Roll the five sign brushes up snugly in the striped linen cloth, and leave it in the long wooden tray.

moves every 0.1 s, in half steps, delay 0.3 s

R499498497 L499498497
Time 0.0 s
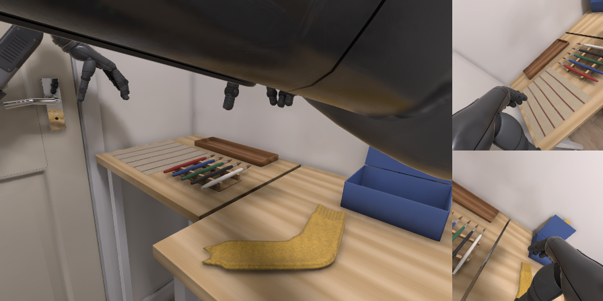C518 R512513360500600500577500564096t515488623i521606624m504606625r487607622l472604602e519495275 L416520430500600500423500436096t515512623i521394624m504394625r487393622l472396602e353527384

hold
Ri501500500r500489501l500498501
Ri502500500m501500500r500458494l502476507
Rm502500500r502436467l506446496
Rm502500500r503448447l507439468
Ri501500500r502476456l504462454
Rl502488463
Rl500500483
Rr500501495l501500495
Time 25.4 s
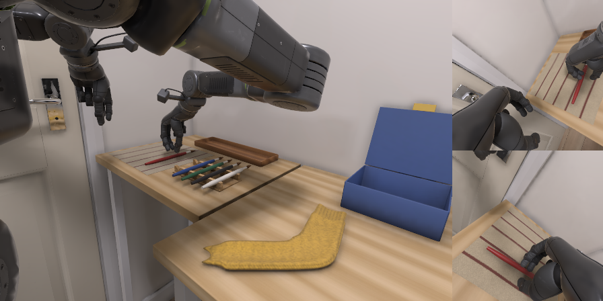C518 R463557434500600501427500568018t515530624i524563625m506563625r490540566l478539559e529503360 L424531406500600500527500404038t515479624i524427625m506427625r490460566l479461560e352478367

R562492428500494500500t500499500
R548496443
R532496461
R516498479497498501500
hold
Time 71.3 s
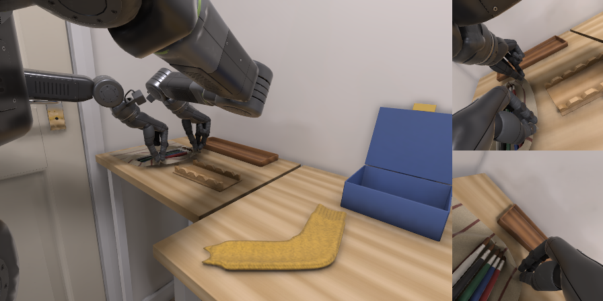C518 R479559447514598489569498572000t515541625i524551626m507551627r490543558l478541553e508508375 L454560422516598492439503421000t514463625i524452625m506451625r491459558l479460553e367504363

Li498504498r500499500
hold
hold
hold
hold
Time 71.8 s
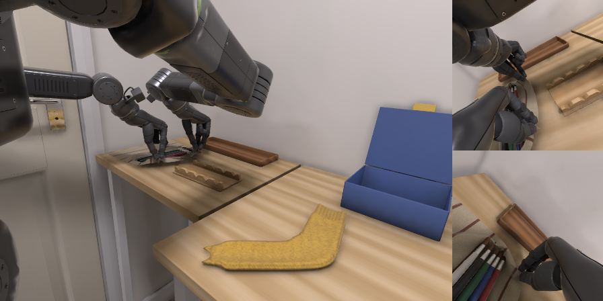C518 R479560447514598489569498572000t515541625i524551626m507551627r490543558l478541553e508508375 L454560423516598492438503421000t515463626i524452625m506451626r490458558l478459553e366503363

hold
hold
hold
hold
hold
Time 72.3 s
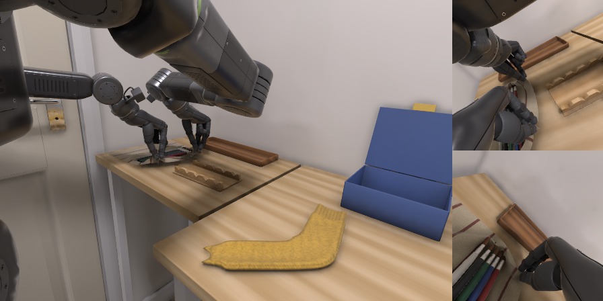C518 R479560447514598489569498572000t515541625i524551626m507551627r490543558l478541553e508508375 L454560423516598492438503421000t514463626i524453625m506451626r490458558l478459553e366503363

hold
R494494501 L496494500500502500500
R491490504 L493490503500504500500
R486484510 L487484509499508502500
R480480516499500502500 L484482514498512503500
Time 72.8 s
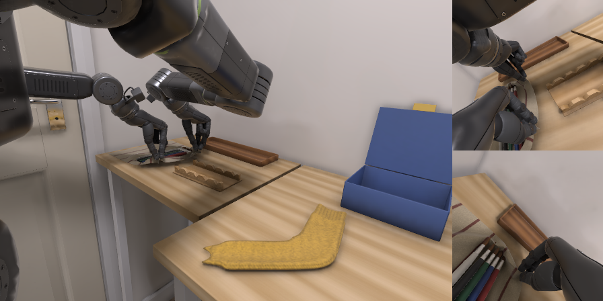C518 R479560447514598489569498572000t515541625i524551626m507551627r490543558l478541553e508508375 L454560423516598492438503421000t514463626i524453625m506451626r490458558l478459553e366503363

R476478520 L480478516498512503500
R474478522 L479478518497512501500
R474478522 L477478518
R473478523 L474480522500504500500
R472484522 L472484522
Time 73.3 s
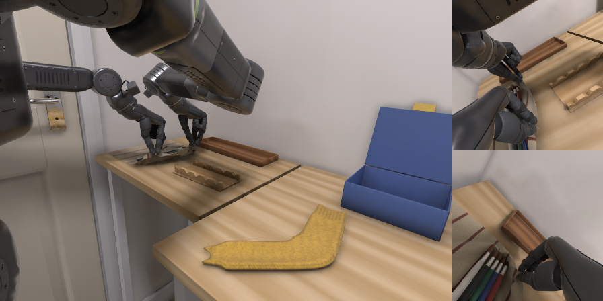C518 R475556451513599488569500572000t515541625i524551626m507551627r490543558l478541553e504507378 L450556426513599489433501426000t514463626i524453625m506451626r490458558l478459553e367502364

R471488524 L471488524
R472494522 L472496522e504486505
R472500522 L473502521e506484506
R474506522 L474506522
R476512520 L476510520
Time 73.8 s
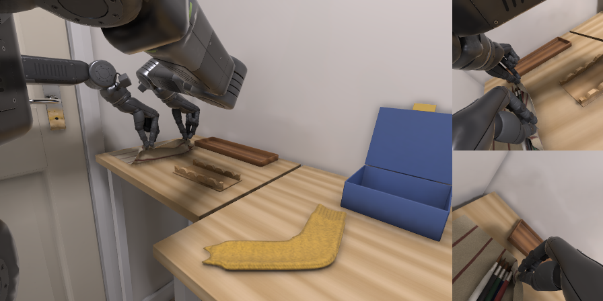C518 R468553457513598488569500572000t515541625i524551626m507551627r490543558l478541553e496505382 L444553432513598488430500428000t514463626i524453625m506451626r490458558l478459553e367500365

R479514518 L478516517
R479518515 L480518513
R483518513 L483520513
R485520509 L484520511
R489514507 L489516507
